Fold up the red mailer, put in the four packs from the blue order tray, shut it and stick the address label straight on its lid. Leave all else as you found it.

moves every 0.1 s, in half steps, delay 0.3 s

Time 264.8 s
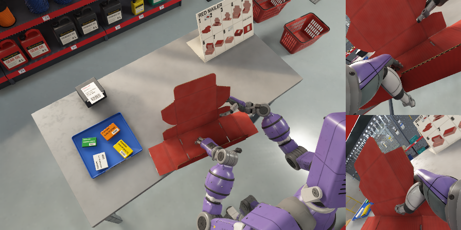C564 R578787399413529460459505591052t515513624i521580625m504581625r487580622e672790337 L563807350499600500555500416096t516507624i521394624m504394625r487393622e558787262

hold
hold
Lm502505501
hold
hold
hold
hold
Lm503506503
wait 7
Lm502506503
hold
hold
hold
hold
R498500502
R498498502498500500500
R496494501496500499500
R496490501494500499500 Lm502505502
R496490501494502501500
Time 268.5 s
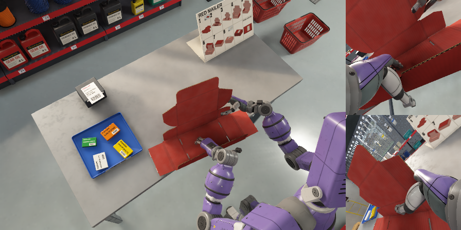C564 R578780397411520459462519591052t515513624i520581625m504581625r487580622e672790337 L563807350499600500555500416096t517508623i521394624m504393625r487393622e558787262

R504498491500498502500
R504500489502498502500 L504522497
R504500491504498501500
R504500491504498501500
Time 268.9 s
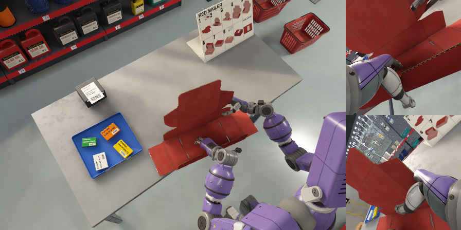C564 R578779395411518458463523590052t515513624i521580625m504581625r487581622e672791336 L563807350499600500555500416096t516508623i521394624m504393625r487393622e558787262

R502500489504498501500m500499500
R502502489504500501500 Lm503507503
R502502489504500501500i500500501m501499500
R502502489504498501500i500501500
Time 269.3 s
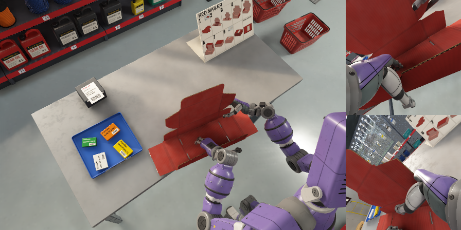C564 R580779393411517458461520590052t515513624i521580625m504581625r487582622e674792334 L563807350499600500555500416096t516508623i521394624m504393625r487393622e558787262

R502500489504498501500m501498500 Lt499500500
R502500489504498501500m500498500r500498500
R502502489504498501500r500497500 Lm503508502
R502502489506498501500
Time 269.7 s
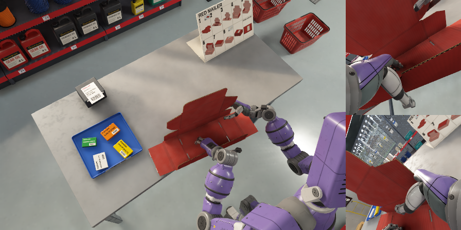C564 R581779391411517458461516591052t515513624i521580626m504581625r487582622e675793331 L563807350499600500555500416096t516508623i521394624m504393625r487393622e558787262

R502502487506498501500
R502502487504498501500r501496500
R502502487504498501500 Lm503507503
R502502487504498501500
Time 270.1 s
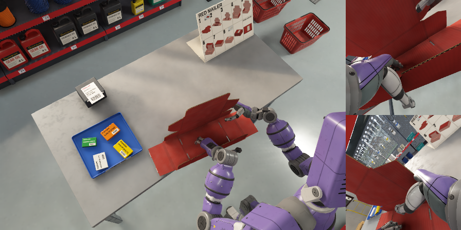C564 R582779389411517458460513591052t515513624i521581625m504581625r487582622e677793329 L563807350499600500555500416096t515508623i521394624m504394625r487393622e558787262

R502500487506498499500m499499500 Lt500499500
R502500489506498499500
R496502503498500500500r500495499 Lt501500500
hold
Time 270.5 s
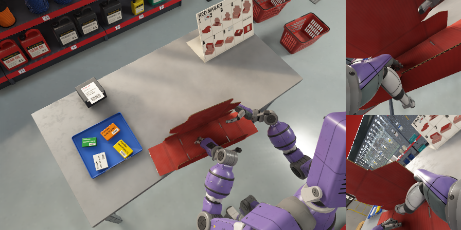C564 R583780386410516459459509591052t515513624i521581625m504580625r488582622e678794327 L563807350499600500555500416096t515508623i521394624m504394625r487393622e558787262

Rr499495499
R498500500m501501500
hold
hold
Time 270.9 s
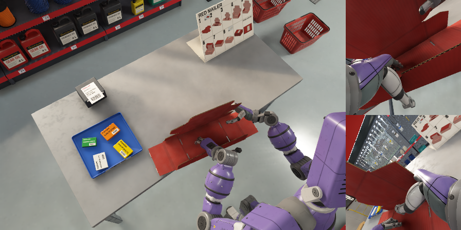C564 R583780386410516459460508591052t515513624i521581625m503580625r488581621e679794326 L563807350499600500555500416096t516508622i521394624m504394625r487393622e558787262

hold
hold
Lt499500500
Rr501496500 Lm503506502
hold
hold
hold
hold
hold
Lm502506502
hold
hold
hold
Rr500497499
hold
hold
hold
Lt501500500
Rr500496500
Lm503505503
hold
hold
Lt499499500
hold
hold
hold
hold
hold
Lm502505502
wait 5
Lm503505501
hold
Rr500497500
hold
L504522497
Lm503505503
hold
hold
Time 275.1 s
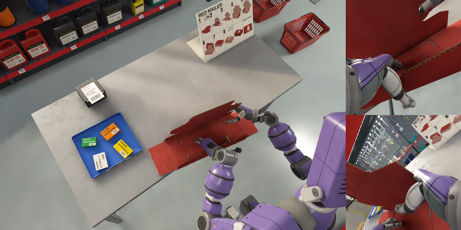C564 R583780386410516459460508591052t515513624i521581625m504580625r487581622e679794326 L563807350499600500555500416096t516508622i521394624m504393625r487393622e558787262

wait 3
Lt501500500m502505503
hold
Rr501496500
hold
hold
Lt499500500
hold
Rr500496499
hold
hold
Lm503504502
Rr499497500
hold
R500502500
R502504500
R504504499502498500500
R508504498r501496499
R508506498502498500500
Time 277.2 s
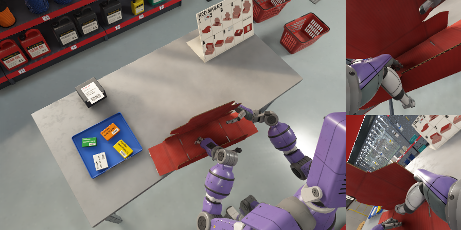C564 R583780386410516459459508591052t515513624i521581625m504580625r487581622e679794326 L563807350499600500555500416096t516508622i521394624m504394625r487393622e558787262

R507506496504498501500
R505508495504498501500r500499500
R505508493506498501500 Lm502504501
R504508491507498503500
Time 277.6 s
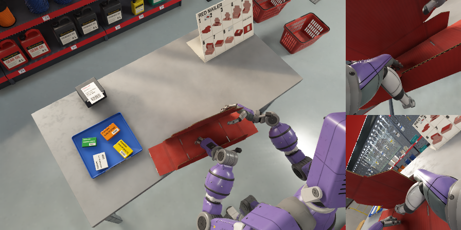C564 R585780385411516458458506591052t515513624i521581625m504580625r488579621e680794326 L563807350499600500555500416096t516508622i521394624m504394625r487393622e558787262

R504508491505500503500r499499500
R502508491504500501500r499500500
R502508491504498501500 Lm502505503
R502508491504498501500
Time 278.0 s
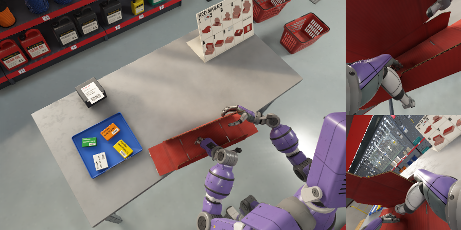C564 R586782383411517457457501590052t515513624i521581625m504580625r488580621e682794324 L563807350499600500555500416096t516508622i521394624m504393624r487393622e558787262

R503508493506500501500
R503506493
R503506493502498500500
R502504498502498500500
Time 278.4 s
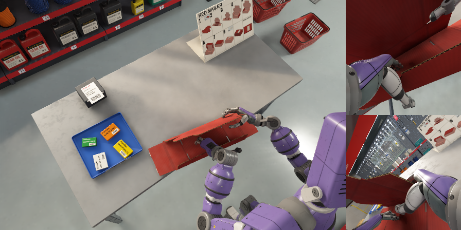C564 R587783381411517458457497590052t515513624i521581625m504580625r487581621e683795321 L563807350499600500555500416096t516508622i521394624m504393625r487393622e558787262

hold
R498502502
hold
Rr500498501
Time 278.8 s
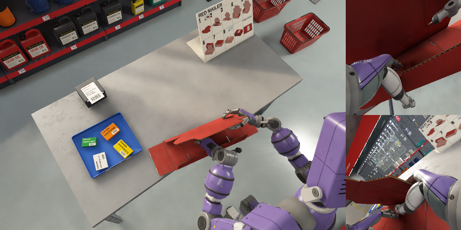C564 R588783380411518458456494590052t515513624i521581625m504580625r487581622e684795320 L563807350499600500555500416096t516508622i521394624m504393625r487393622e558787262

hold
Lm502505503
Rr500498500
hold
Rr500498499
hold
hold
Lm502505502
hold
hold
hold
hold
hold
Rr500497500
hold
hold
Rr500498500
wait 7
Lm502504501
hold
hold
Lm502505502
hold
Lm502505503
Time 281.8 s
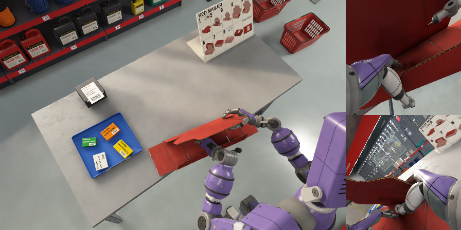C564 R588783380411518458456495590052t515513624i521581625m504580625r488581622e684795320 L563807350499600500555500416096t516508622i521394624m504393624r487393622e558787262

hold
Lt501500500
Rr500499499
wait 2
R497500505498502498500
R496496511493502497500r500498500 Lt499500500m502505503
R495492515491502496500
R494490520489502496500r500498501
R492490522489504496500
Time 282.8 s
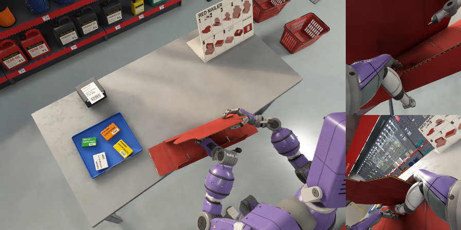C564 R587783380411518458457496590052t515513624i521581625m504580625r488581621e684795320 L563807350499600500555500416096t517508622i521394624m504393625r487393622e558787262

R491492524489504494500
R491494524491502494500r500499500
R493496526495502495500
R495498525497502495500
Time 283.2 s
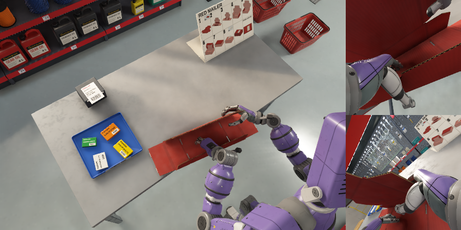C564 R586781384411518458458504591052t515513624i521581625m504580625r488580622e682794324 L563807350499600500555500416096t516508622i521394624m504394625r487393622e558787262

R497500525497500495500r500501500
R499500525501498494500
R503502524502498491500 Lm502505502
R507504523504498491500
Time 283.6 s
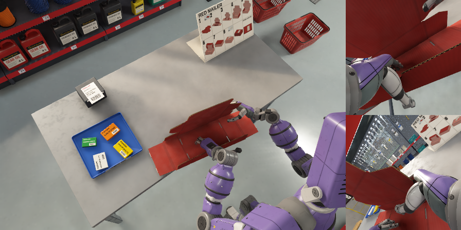C564 R585780388411519459460509591052t515513624i521581625m504580625r488580622e680793329 L563807350499600500555500416096t516508622i521394624m504394626r487393622e558787262

R511506524505496493500
R513506522505496493500
R514508518505494493500
R515510513507494493500
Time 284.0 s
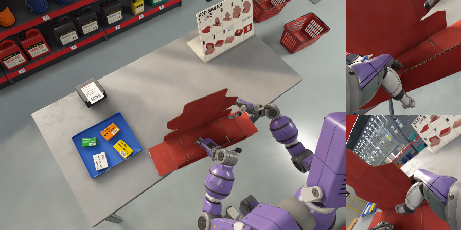C564 R586781393413525457458509590052t515513624i521581625m504580625r488581622e680791334 L563807350499600500555500416096t516508622i521394624m504394625r487393622e558787262

R517512513507496493500
R516516511504496491500
R515518511505496493500
R512518510505496493500
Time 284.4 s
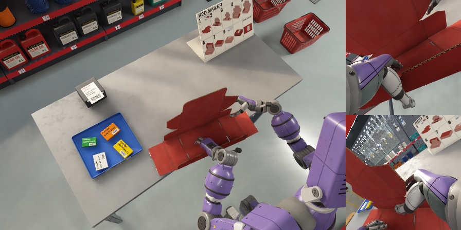C564 R589782396416531455455508589052t515513624i521581625m504580625r488581622e682789338 L563807350499600500555500416096t516508622i521394624m504394625r487393622e558787262

R512520510505496493500 Lm502505501
R512520508505496493500
R509522506505496495500
R507522507505496495500
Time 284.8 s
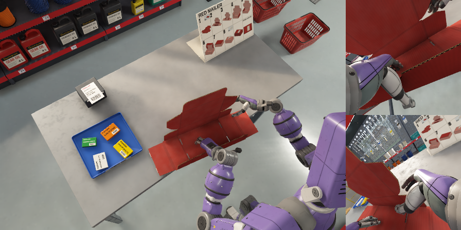C564 R593786398420538454453507588052t515513624i521581625m504580625r488581622e685788340 L563807350499600500555500416096t516508622i521394624m504394625r487393622e558787262

R507522507505496493500 Lm502505503
R507522505505496493500
R505524503505498493500
R502526502502498491500 Lm502506503
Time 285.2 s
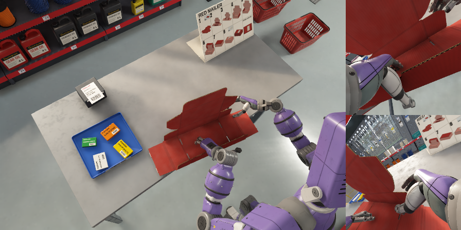C564 R595790399422542453451505587052t515513624i521581625m504580625r488581622e686787341 L563807350499600500555500416096t516508622i521394624m504393624r487393622e558787262

R500526502502498491500
R500526502502498491500
R502524500502500491500
R502518500503500493500
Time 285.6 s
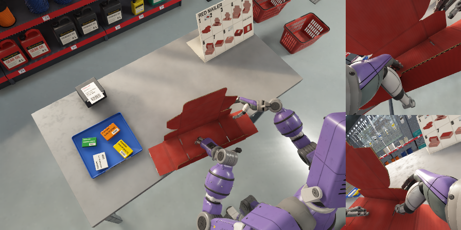C564 R596795400426548453449506586052t515513624i521581625m504580625r488581622e687786342 L563807350499600500555500416096t516508622i521394624m504393625r487393622e558787262

R500516498
R498510500502500498500
hold
hold
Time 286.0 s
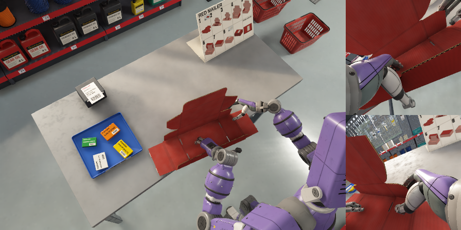C564 R597800399429553454449507586052t515513624i521581625m504580625r488581622e688786342 L563807350499600500555500416096t516508622i521394624m504393625r487393622e558787262

hold
hold
hold
hold
hold
hold
hold
Lm503506502
hold
hold
hold
hold
hold
hold
Lm502506503
hold
hold
hold
hold
hold
hold
Lm502505502
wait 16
Lm501505502
hold
hold
Lm502505502
hold
R500502500
R502500498
R505500493
R504502491
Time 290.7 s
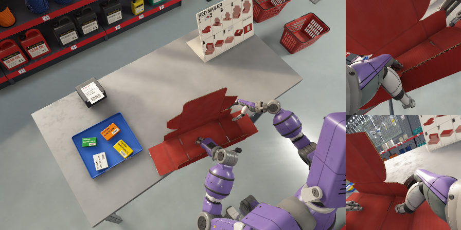C564 R597800399429553454449506586052t515513624i521581625m504580625r488581622e688787342 L563807350499600500555500416096t516508622i521394624m504394625r487393622e558787262

R504502491
R504500491500500502500i500499500
R504500491
R502502491
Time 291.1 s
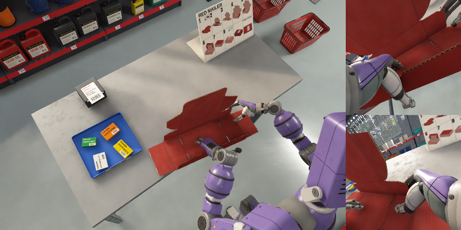C564 R598800398429553454449506586052t515513624i521581625m504580625r488581622e689787340 L563807350499600500555500416096t516508622i521394624m504393625r487393622e558787262

R502500491500502500500
R502502489i500498500
R502502489
R502502489500500500500
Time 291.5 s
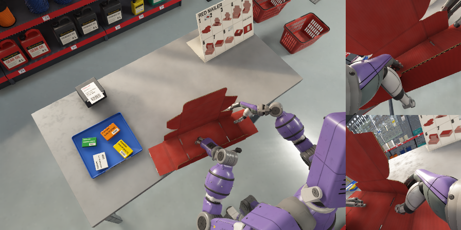C564 R599800395428553454449506586052t515513624i521581625m504580625r488581622e690787338 L563807350499600500555500416096t516508622i521394624m504394625r487393622e558787262

R502502489
R500502488500502500500i500497500
R498502488
R498502490
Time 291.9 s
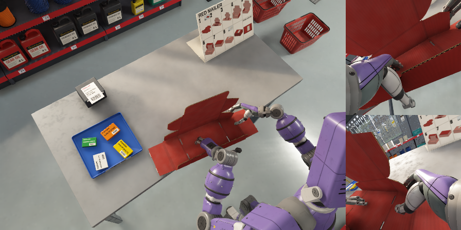C564 R599800393428553455450505587052t515513624i521582625m504580625r488581622e692788336 L563807350499600500555500416096t516508622i521394624m504394625r487393622e558787262

R498500490502500502500i500497500 Lm503505502
R498502488
R498502488
R498500490500502500500i501497500
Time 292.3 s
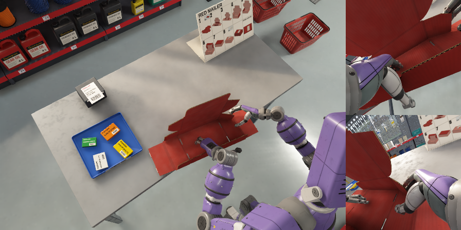C564 R600800390427553456451505587052t515513624i521581625m504580625r488581622e693789334 L563807350499600500555500416096t516508622i521394624m504394625r487393622e558787262

R496502491
R496502491
R496502489i500497500 Lm502505503
R496502491
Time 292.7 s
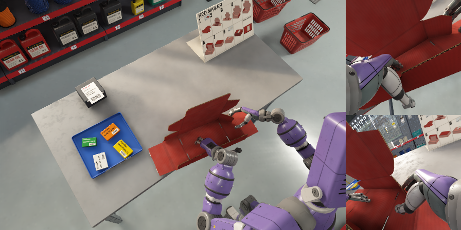C564 R599800388427553457452504588052t515513624i521581625m504580625r488581622e694789331 L563807350499600500555500416096t516508622i521394624m504394625r487393622e558787262

R494502491500502502500
R492502491
R492502489
R492502489e492506489
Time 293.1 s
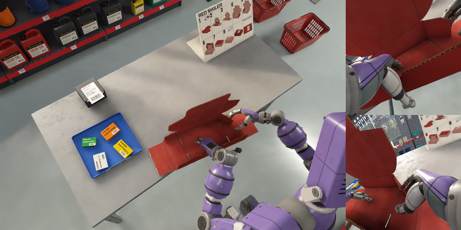C564 R599800386427553458452504588052t515513624i521580626m504580625r488581622e694790330 L563807350499600500555500416096t516508622i521394624m504393625r487393622e558787262

R492502491502500500500i500498499
R492502491 Lm502505502
R492502489500500500500
R490502492
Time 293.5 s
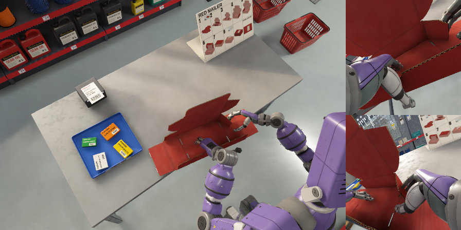C564 R598800384426553459453503588052t515513624i521580626m504580625r488581622e693791327 L563807350499600500555500416096t516508622i521394624m504394625r487393622e558787262

R490502492500502500500i500498500
R491502494
R489502494
R487502495i500499501
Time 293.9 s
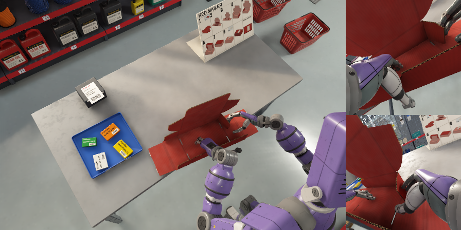C564 R596800381425553460454503589051t515513624i521580625m504580625r488581622e692792325 L563807350499600500555500416096t516508622i521394624m504394625r487393622e558787262

R486502493500500500500
R488502492502502500500
R489502494
R489502496i500500499
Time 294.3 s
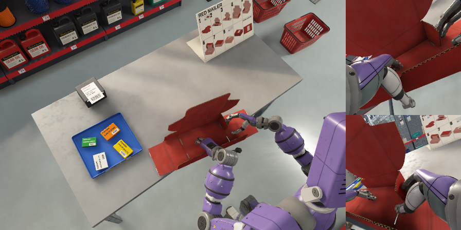C564 R594800380425553460455502589051t515513624i521579625m504580625r488581622e691792324 L563807350499600500555500416096t516508622i521394624m504394625r487393622e558787262

R489502496
R489502496500500502500i500501500
R487500496500502502500
R487502496
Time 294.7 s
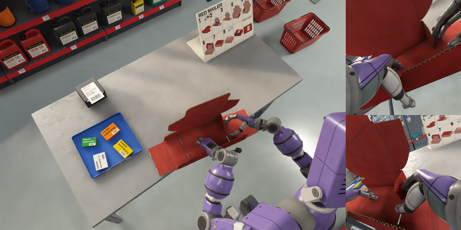C564 R592800378425553462456501590051t515513624i521579626m504580625r488581622e690793322 L563807350499600500555500416096t516508622i521394624m504393625r487393622e558787262

R487502498
R487502498
R486502501500502500500 Lm502505502
R486502501i500501500
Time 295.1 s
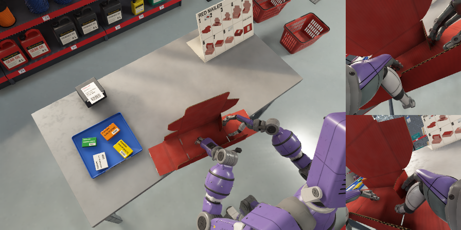C564 R590800377424553463456501590052t515513624i521580625m504580625r488581622e688794321 L563807350499600500555500416096t516508622i521394624m504394625r487393622e558787262

R490502502
R492502502502500500500
Ri501501500
hold
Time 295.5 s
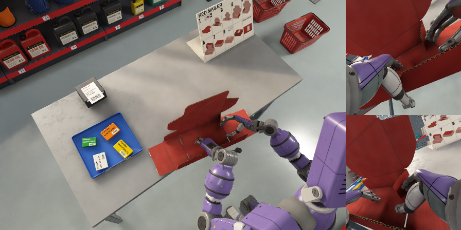C564 R587800377423553463457501590051t515513624i521580625m504580625r488581622e686794321 L563807350499600500555500416096t516508622i521394624m504393625r487393622e558787262

hold
hold
hold
R498502502
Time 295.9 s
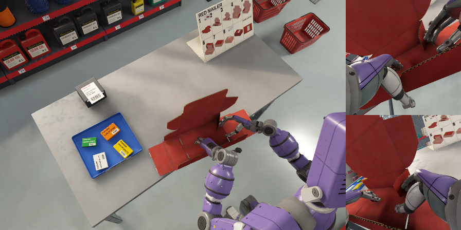C564 R587801377423553464457500591052t515513624i521580625m504580625r488581622e685794321 L563807350499600500555500416096t516508622i521394624m504393625r487393622e558787262

hold
hold
Ri499500500
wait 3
Ri500501500
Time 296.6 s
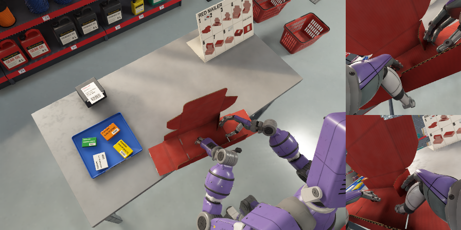C564 R587800377423553464457500590052t515513624i521580625m504580625r488581622e685794321 L563807350499600500555500416096t516508622i521394624m504393625r487393622e558787262

Lt501500500
hold
Lm502506502
Ri501501500
hold
Lt499500500
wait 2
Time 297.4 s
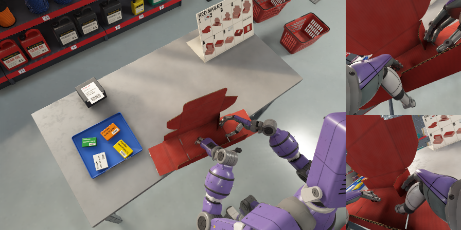C564 R587801377423553464457500590052t515513624i521580625m504580625r488581622e685794321 L563807350499600500555500416096t517508622i521394624m504394625r487393622e558787262

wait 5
Ri499500500
hold
hold
hold
Lm502506503
hold
